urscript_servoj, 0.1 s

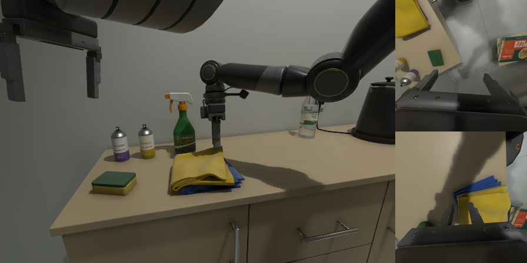R joints 34 12 65 19 -102 -30, 578 -256 78, -8 12 -99, -56 82 14, 36. L joints 58 -5 62 -5 -113 26, 667 102 266, 10 12 -99, -21 97 9, 110. Torso joints 839. Camera 299 244 286, 55 -79 -29, -83 -56 -4
servoj([0.5866, 0.2093, 1.1283, 0.3400, -1.7771, -0.5243]) # right
rq_move(172) # right
servoj([1.0038, -0.0875, 1.0768, -0.0864, -1.9636, 0.4560]) # left
rq_move(0) # left
set_torso([0.839])

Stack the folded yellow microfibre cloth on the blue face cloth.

servoj([0.5848, 0.2041, 1.1247, 0.3298, -1.7694, -0.5236]) # right
servoj([1.0043, -0.0873, 1.0759, -0.0860, -1.9632, 0.4561]) # left
